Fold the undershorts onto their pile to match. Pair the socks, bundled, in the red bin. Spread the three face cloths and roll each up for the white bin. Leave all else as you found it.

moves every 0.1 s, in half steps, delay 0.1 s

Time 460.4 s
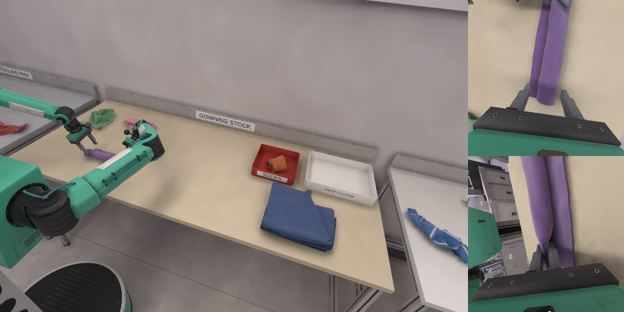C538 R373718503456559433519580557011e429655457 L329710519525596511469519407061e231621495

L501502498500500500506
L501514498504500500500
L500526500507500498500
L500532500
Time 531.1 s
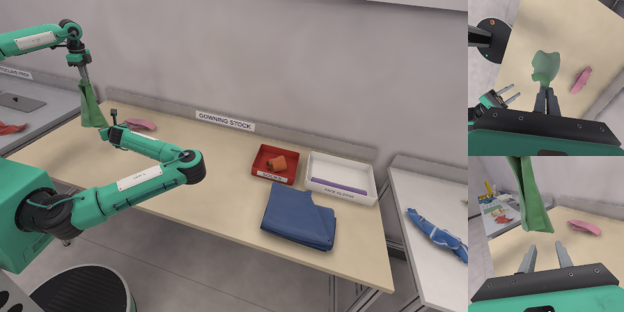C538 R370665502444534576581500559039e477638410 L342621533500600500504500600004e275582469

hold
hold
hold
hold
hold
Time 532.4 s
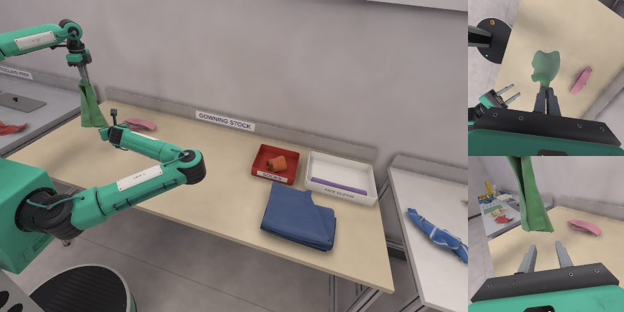C538 R370665502444534576581500559039e477638410 L342621533500600500504500600004e275582469

hold
hold
hold
hold
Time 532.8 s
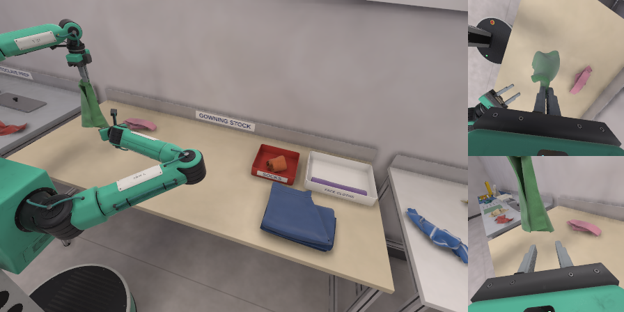C538 R370665502444534576581500559039e477638410 L342621533500600500504500600004e275582469

R490496505500490500500 L496498499500512500500
R483496511501482498500 L496498499500526500500
R479496516499478497500 L496498499500532500500
R477496515499478497500 L497498497500534500500
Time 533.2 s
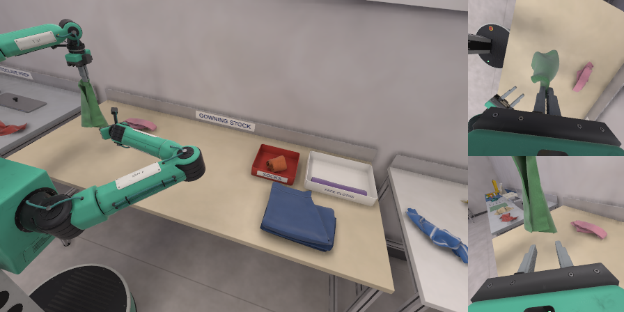C538 R368664504438535571575500566039e476635411 L342621533500600500516500599004e275583470

R478494513498478499500 L497498497501534498500
R479496511498478499500 L499498497501536498500
R482494515501480498500e406352518 L497498497500536500500
R484494515501480498500 L496498499500536500500
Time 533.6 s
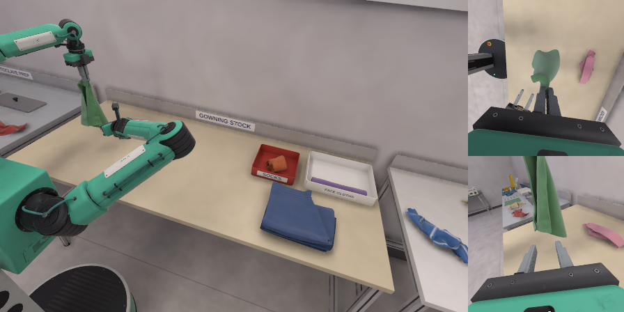C538 R364664508428536559563500577039e467613413 L342621533500600500540500591004e273584471

R484498513499480497500e419424528 L498500499500534500500
R484496513499478497497e440460529 L499500497500534500500
R484496513499478497500e456484533 L500498496500534500500
R483496511499478497500e465496532 L499498497500534500500
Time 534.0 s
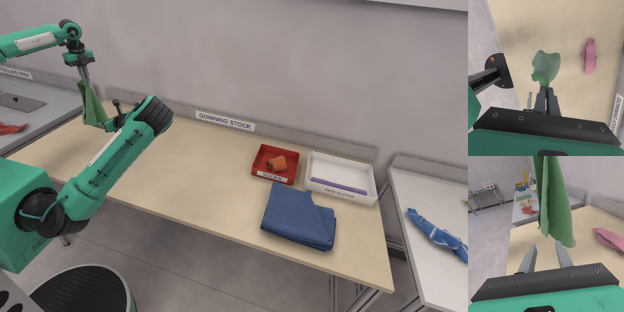C538 R361663511420537547550500586036e450595418 L342621533500600500562500578004e273585473

R483496511499478497500e473506533 L499498497500534500500
R482496513498478499500e479512535 L499498497500534500500
R482496513500480500500 L499498497502534501500
R485498512501480498500 L499498497501532498500
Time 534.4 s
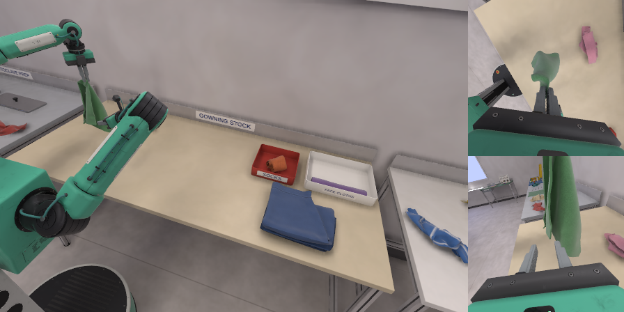C538 R357662514414538533536500593036e444595424 L342621533500600500580500560004e273587474

R491498507 L499498497501522498500
R495498502500496500500
hold
hold
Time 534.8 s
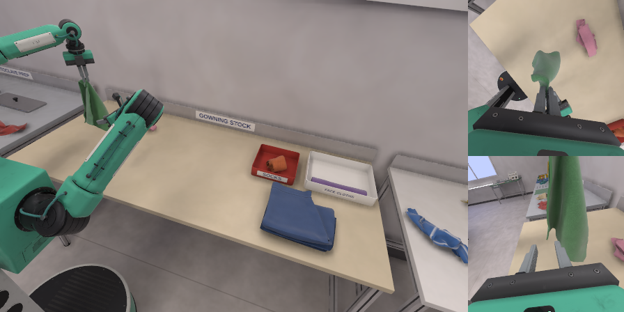C538 R356662516412539526529500596036e441595428 L342621534500600500587500550004e272587475

hold
R499498497
hold
hold
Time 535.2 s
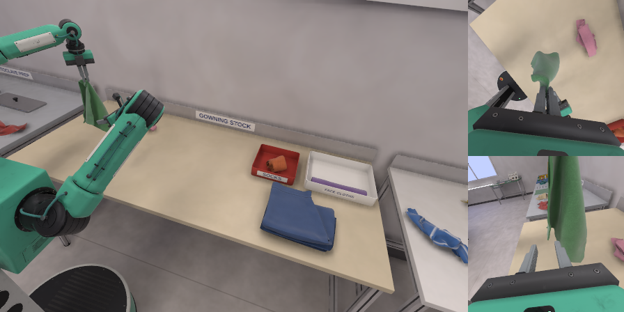C538 R356662516412539527529500596036e441595428 L342621534500600500587500550004e272587475

hold
hold
hold
hold
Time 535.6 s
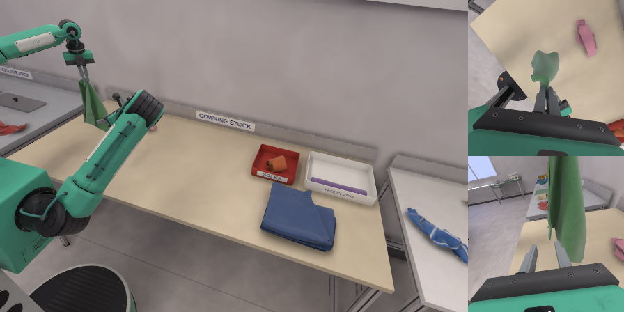C538 R356662516412539527529500596036e441595428 L342621533500600500587500550004e272587475

hold
hold
hold
hold
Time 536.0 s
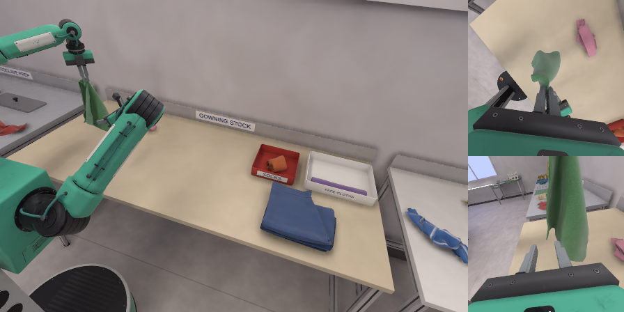C538 R356662516412539527529500596036e441595428 L342621533500600500587500550004e272587475

hold
hold
hold
hold
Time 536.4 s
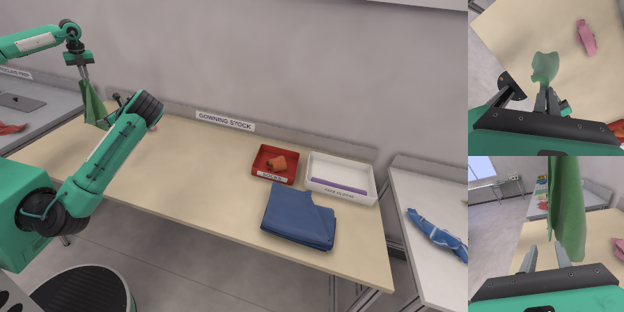C538 R356662516412539527529500596036e441595428 L342621533500600500587500550004e272587475

hold
hold
hold
hold
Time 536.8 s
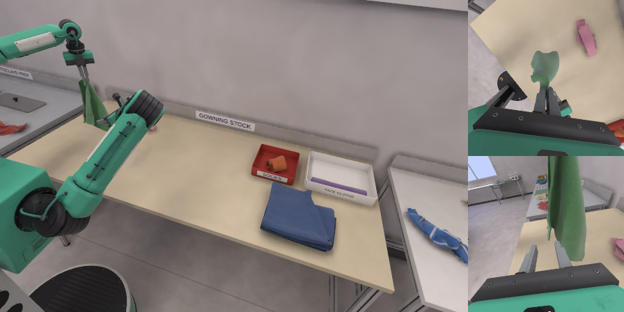C538 R356662516412539527529500596036e441595428 L342621533500600500587500550004e272587475

hold
hold
hold
hold
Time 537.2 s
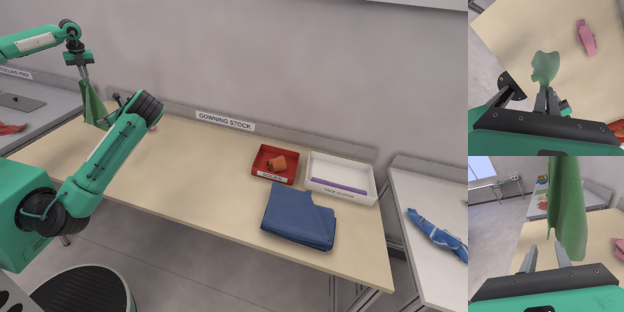C538 R356662516412539527529500596036e441595428 L342621533500600500587500550004e272587475

hold
hold
hold
hold
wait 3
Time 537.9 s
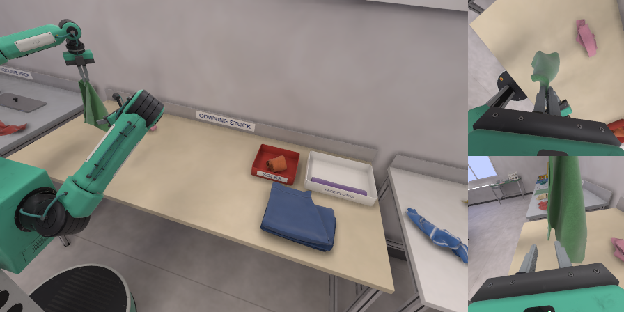C538 R356662516412539527529500596036e441595428 L342621533500600500587500550004e272587475

hold
hold
hold
hold
hold
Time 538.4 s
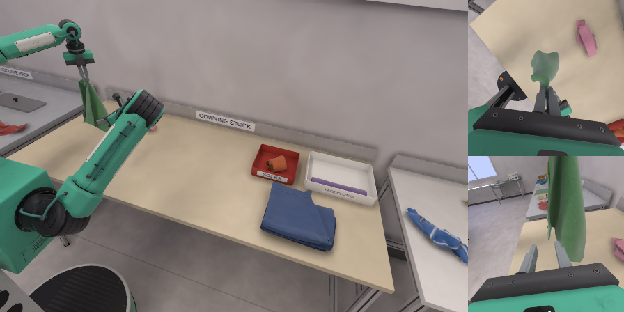C538 R356662516412539527529500596036e441595428 L342621533500600500587500550004e272587475

hold
hold
hold
hold
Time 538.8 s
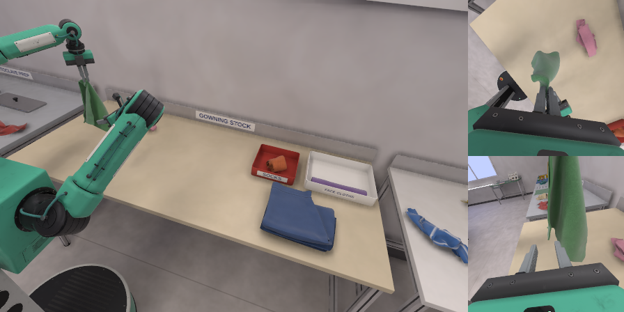C538 R356662516412539527529500596036e441595428 L342621533500600500587500550004e272587475

hold
hold
hold
R472508507
R447518517500500500497
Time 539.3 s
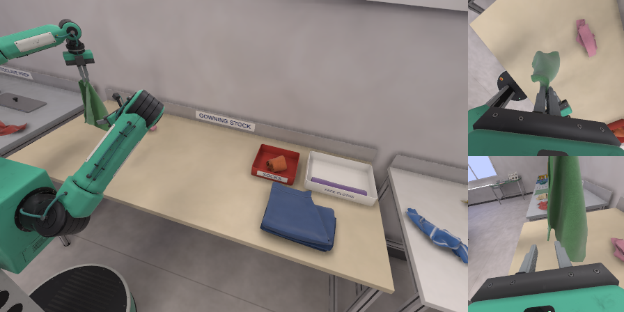C538 R355662516412539527529500596036e441595428 L342621533500600500587500550004e272587475

R435524521
R442522519
R449518515
R460516511500500500497
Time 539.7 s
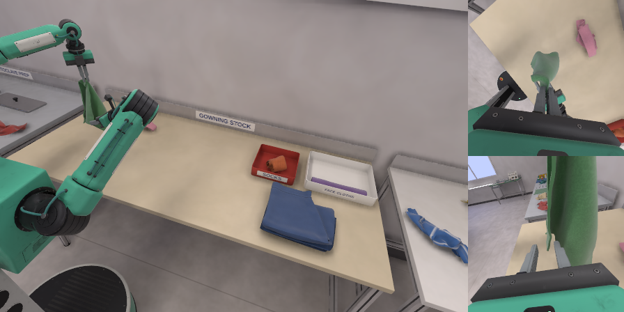C538 R341668521412539526529500596033e433600437 L342621534500600500587500550004e272587475

R470510506
R482506504
R491502501
hold
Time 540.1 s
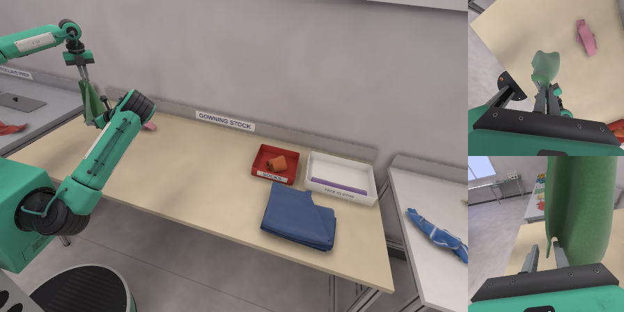C538 R337670523412539526529500596030e430601440 L342621534500600500587500550004e272587474

hold
R501498498500500500492
hold
R499498497
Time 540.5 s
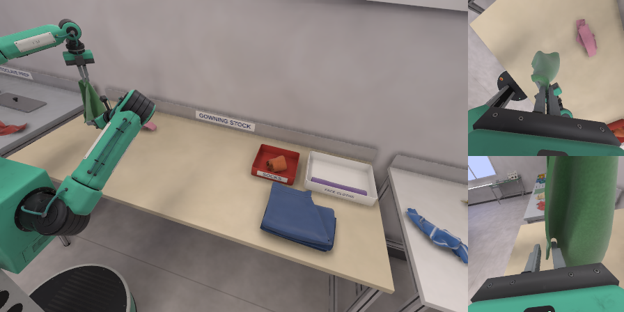C538 R337670523412539526529500596022e430601440 L342621533500600500587500550004e272587474

hold
R499498497500500500493
hold
R501498498502500501493
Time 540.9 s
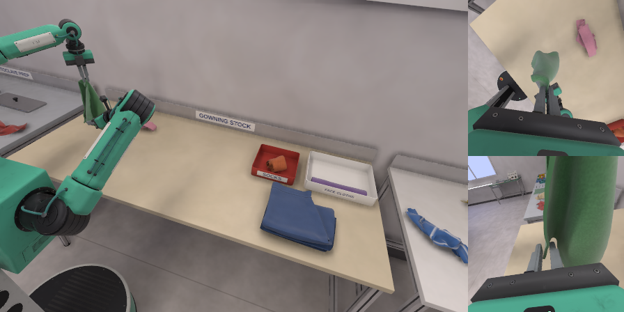C538 R337670523412539526529500596015e430601440 L342621534500600500587500550004e272587474

hold
hold
hold
R499498497500500500495
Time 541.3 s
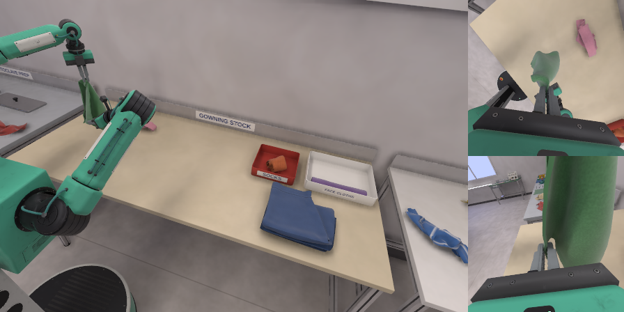C538 R337670523412539527529500596007e430602440 L342621534500600500587500550004e272587474

hold
hold
hold
hold
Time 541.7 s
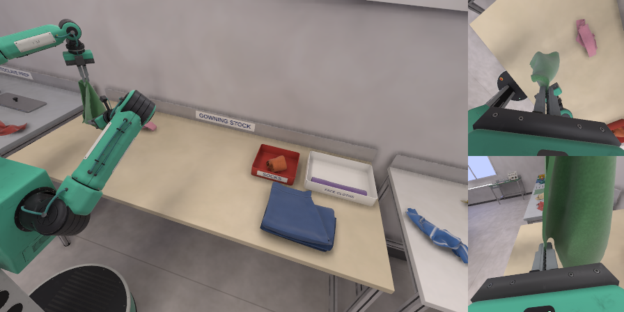C538 R337670523412539527529500596003e430602440 L342621534500600500587500550004e272587474

hold
hold
hold
hold
